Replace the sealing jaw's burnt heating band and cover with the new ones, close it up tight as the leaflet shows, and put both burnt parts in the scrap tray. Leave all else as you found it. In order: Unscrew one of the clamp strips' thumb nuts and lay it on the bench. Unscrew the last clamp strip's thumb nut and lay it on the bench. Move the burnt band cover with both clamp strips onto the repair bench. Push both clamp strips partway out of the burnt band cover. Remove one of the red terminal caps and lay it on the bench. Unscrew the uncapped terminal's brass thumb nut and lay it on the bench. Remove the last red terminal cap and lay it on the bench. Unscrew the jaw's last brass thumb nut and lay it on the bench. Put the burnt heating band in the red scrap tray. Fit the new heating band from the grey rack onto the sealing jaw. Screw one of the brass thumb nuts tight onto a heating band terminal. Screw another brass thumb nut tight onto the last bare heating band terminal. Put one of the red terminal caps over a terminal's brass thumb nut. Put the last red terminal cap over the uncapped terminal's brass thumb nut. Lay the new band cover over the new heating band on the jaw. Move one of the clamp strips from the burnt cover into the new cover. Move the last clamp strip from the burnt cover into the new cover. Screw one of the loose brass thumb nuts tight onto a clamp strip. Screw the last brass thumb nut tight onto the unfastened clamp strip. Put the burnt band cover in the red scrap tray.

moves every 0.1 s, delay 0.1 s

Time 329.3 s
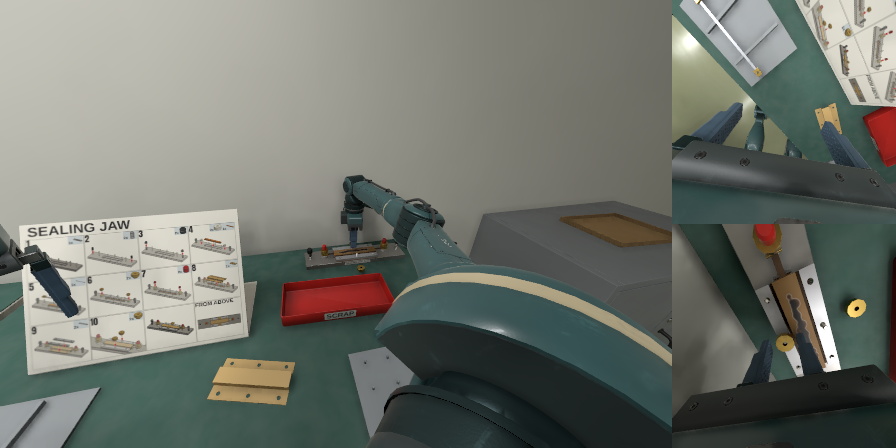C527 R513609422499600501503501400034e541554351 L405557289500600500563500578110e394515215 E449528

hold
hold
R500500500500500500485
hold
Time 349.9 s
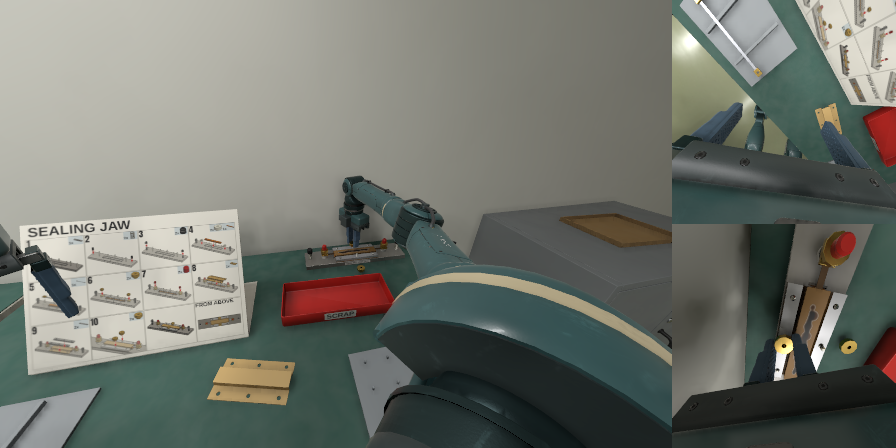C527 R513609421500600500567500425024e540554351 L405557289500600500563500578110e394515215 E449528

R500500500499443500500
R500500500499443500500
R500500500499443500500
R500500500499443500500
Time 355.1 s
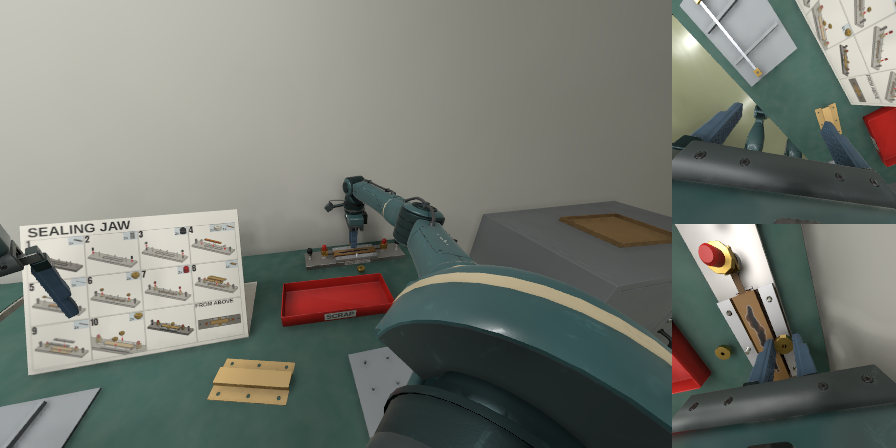C527 R513609421500600500478500598025e541553351 L405557289500600500563500578110e394515215 E449528

R500499500500447500500
R500498500500467500500
R500497500
hold
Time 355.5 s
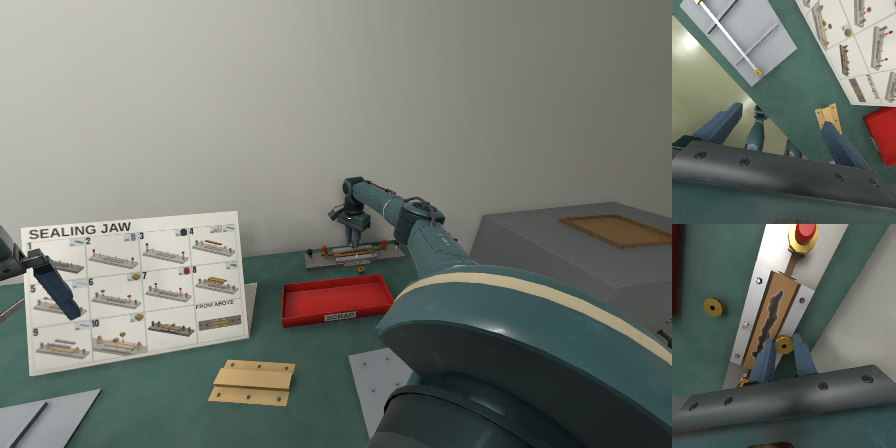C527 R513610421500600500425500567025e541553351 L405558289500600500563500578110e394515215 E449528

R500498500500500500500
hold
hold
R500492500500502500500
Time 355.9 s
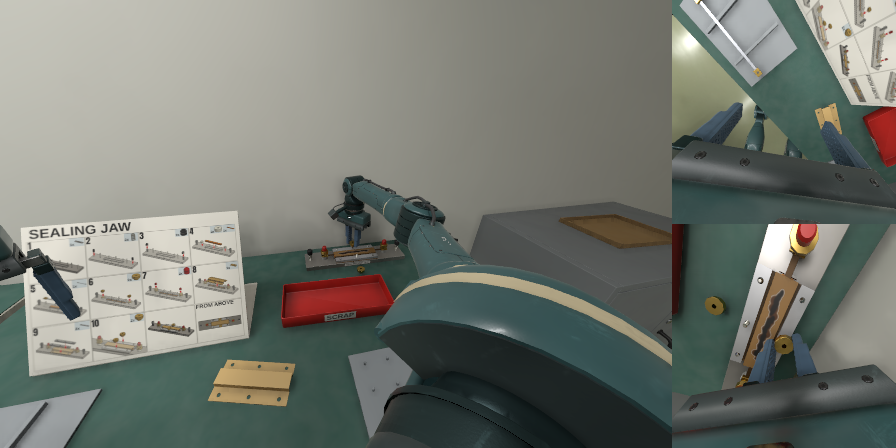C527 R513609421500600500425500567025e541553351 L405558289500600500563500578110e394515215 E449528

R499484497500507500500
R496482486500521500500
R492485473500534500500
R491493465500541500500
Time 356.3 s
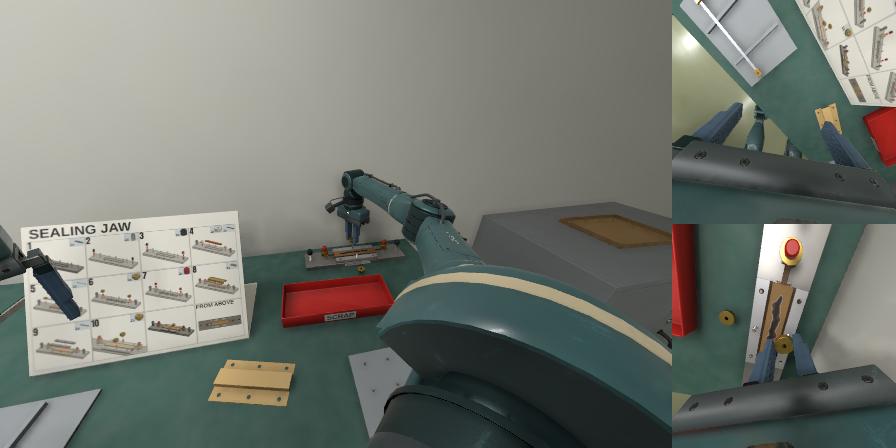C527 R512603417500600501442500582025e545551351 L405558289500600500563500578110e394515215 E449528

R489502461500544500500
R488511460499545500500
R489521462499548501500
R491527467500547500500
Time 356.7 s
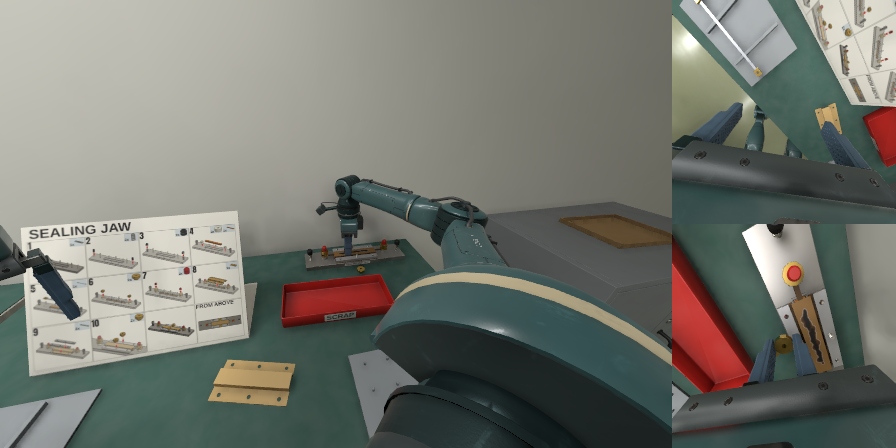C527 R507605400500600501507499600025e559551347 L405558289500600500563500578110e394515215 E449528

R494527478499537500500
R497523490499526501500
R499516497500514501500
R500509499500506500500
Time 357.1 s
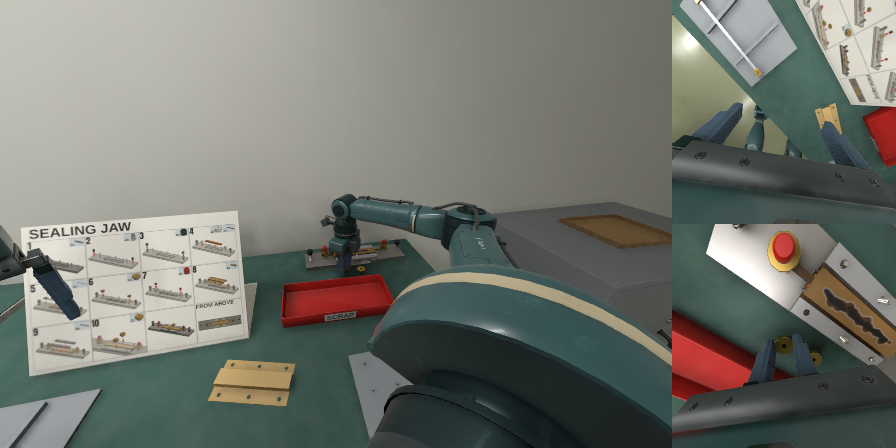C527 R505616392500600500554500584025e563553345 L405558289500600500563500578110e394515215 E449528

R500505500
R500504500
hold
hold
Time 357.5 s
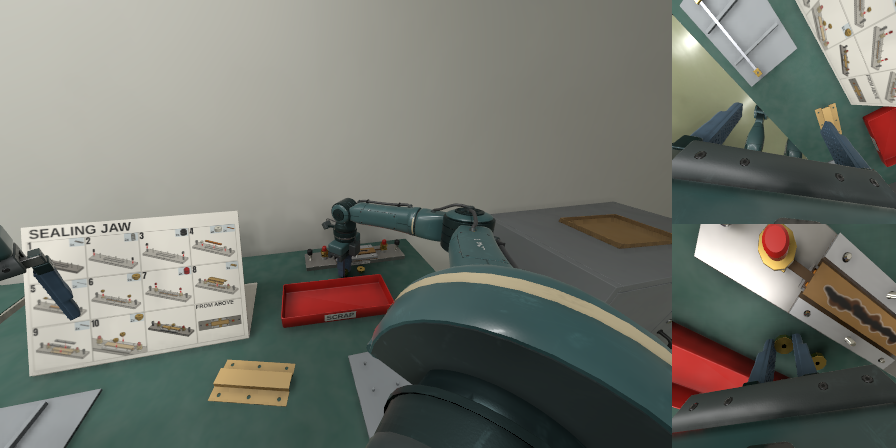C527 R505618393500600500557500583025e563553345 L405558289500600500563500578110e394515215 E449528

R500501500500500500510
hold
hold
hold
hold
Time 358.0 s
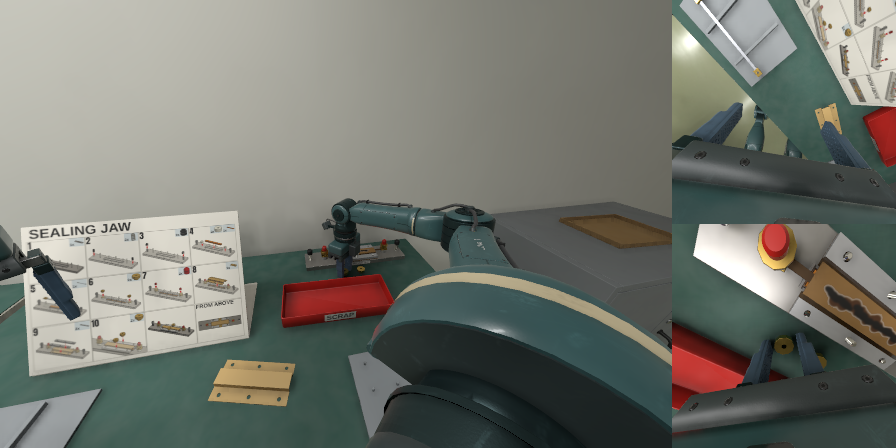C527 R505618392500600500557500582035e563553345 L405558289500600500563500578110e394515215 E449528

hold
R500493500500499500506e500494501
R501485501500497500500
R505477508500488500500
R510474517500478500500
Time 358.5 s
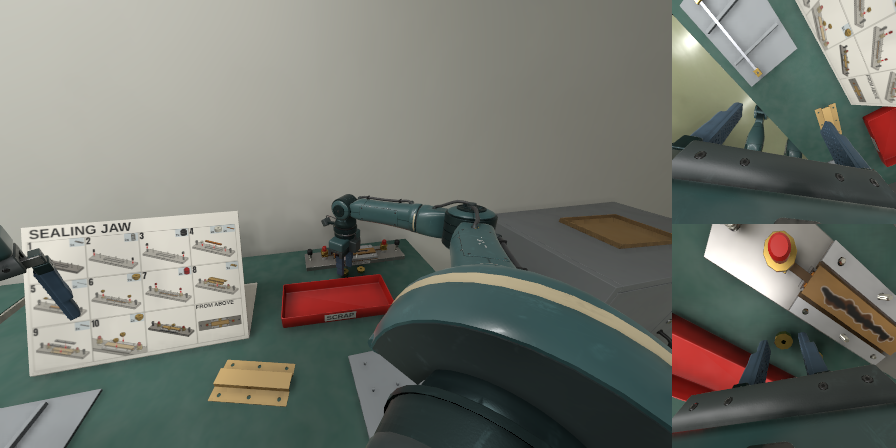C527 R505613393500600500552500585041e563551345 L405558289500600500563500578110e394515215 E449528

R517477529500470500500
R522483538500466500500
R522491538500468500500
R518498533500473500500
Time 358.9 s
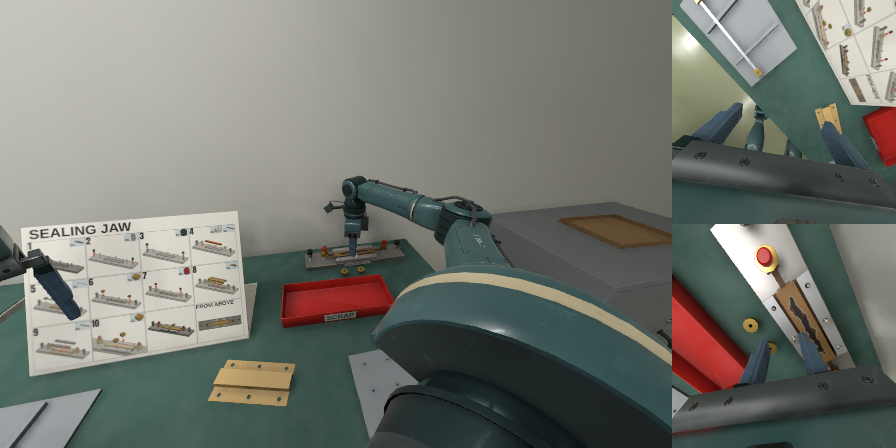C527 R513604407500600500509500600041e560551347 L405558289500600500563500578110e394515215 E449528

R513504523500480500500
R508508513500487499500
R503506506501493499500
hold
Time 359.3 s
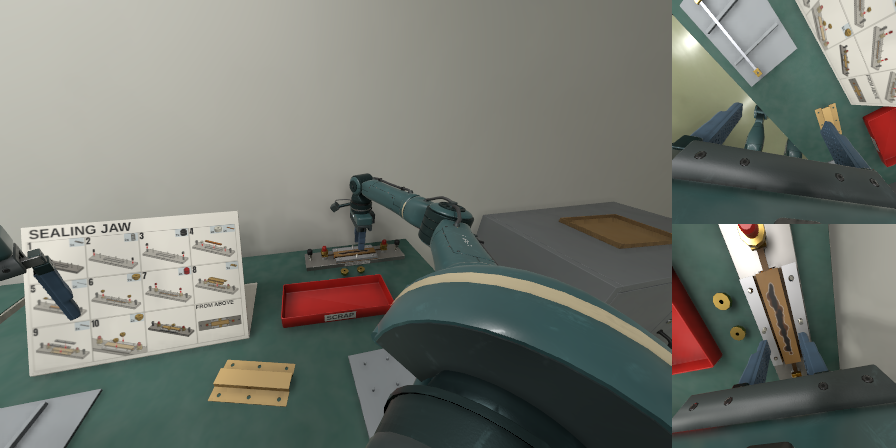C527 R518606415500600499482501598041e553552349 L405558289500600500563500578110e394515215 E449528

hold
R501504500500499500500
R500509500500498500500
R500514500
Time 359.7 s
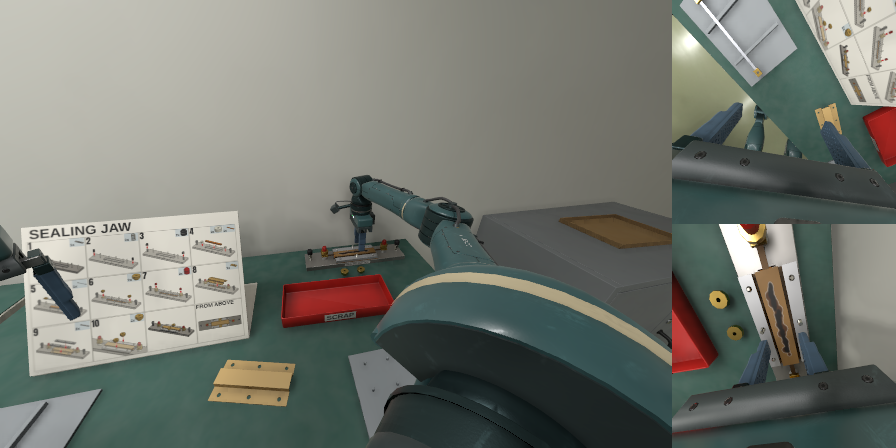C527 R519608416500600500480500598041e553552349 L405558289500600500563500578110e394515215 E449528

R500516500
R500511500
R500505500
hold
